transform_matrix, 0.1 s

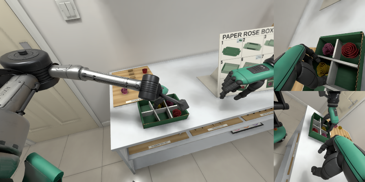R 573 -176 876, -5 13 -99, -31 94 14, 25, tips 14 19 125, 15 75 125, 7 43 74, -10 40 66, -22 40 59. L 508 91 814, 6 13 -99, -98 21 -4, 28, tips 14 -17 125, 14 -75 125, 7 -45 63, -10 -43 56, -22 -42 51. Base. Head 23 29. Camera 194 36 1192, 65 34 -67, 38 -92 -10
right matrix: -0.951 -0.306 -0.048 0.573 -0.310 0.941 0.132 -0.176 0.004 0.141 -0.990 0.876; gripper: 0.025; thumb: 0.014 0.019 0.125; index: 0.015 0.075 0.125; middle: 0.007 0.043 0.074; ring: -0.010 0.040 0.066; little: -0.022 0.040 0.059
left matrix: -0.207 -0.976 0.064 0.508 -0.968 0.214 0.130 0.091 -0.140 -0.035 -0.989 0.814; gripper: 0.028; thumb: 0.014 -0.017 0.125; index: 0.014 -0.075 0.125; middle: 0.007 -0.045 0.063; ring: -0.010 -0.043 0.056; little: -0.022 -0.042 0.051
base: 0.000 0.000 0.000
head: 0.403 0.510

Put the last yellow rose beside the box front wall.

right thumb: 0.015 0.019 0.125; middle: 0.006 0.043 0.074; ring: -0.010 0.041 0.066
left matrix: -0.207 -0.976 0.064 0.507 -0.968 0.214 0.129 0.090 -0.140 -0.035 -0.989 0.817; thumb: 0.014 -0.016 0.125; index: 0.014 -0.074 0.126
